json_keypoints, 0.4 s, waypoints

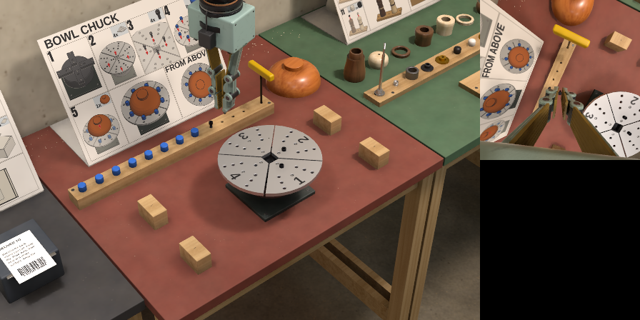R 775 350 121, 1 1 -100, -90 -44 -2, 8. Camera -531 977 1192, 67 -34 -65, -47 -88 -3
{"arm": {"points": [773.8, 349.3, 240.6, 788.2, 356.2, 120.8, 762.7, 343.9, 120.4]}}

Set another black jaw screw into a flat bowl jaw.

{"arm": {"points": [692.9, 366.1, 266.6, 697.9, 374.3, 146.6, 688.2, 356.8, 146.6]}}
